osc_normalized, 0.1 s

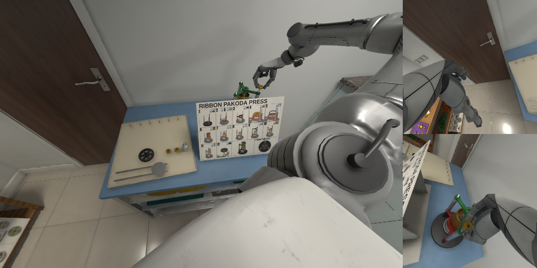R 475 -690 247, 0 0 -100, 87 49 0, 20, tips 15 32 134, 26 68 135, 6 67 135, -11 47 60. L 583 313 465, 0 0 -100, -100 0 0, 104, tips 9 10 133, 25 -112 135, 7 -113 135, -11 -113 131. Base. Head -35 50. Camera 117 -45 641, 52 -36 -77, -57 -82 0

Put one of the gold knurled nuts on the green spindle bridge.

[-0.001, 0.001, -0.015, 0.000, 0.000, 0.000, 0.91, 0.000, 0.000, 0.000, 0.000, 0.000, 0.000, 0.000, 0.000, 0.000, 0.000, 0.000, 0.000, 0.000, 0.000, 0.000, 0.000, 0.000, 0.000, -1.00, 0.000, 0.000, 0.000, 0.000, 0.000, 0.000, 0.000, 0.000, 0.000, 0.000, 0.000, 0.000, 0.000, 0.000, 0.000, 0.000, 0.000]
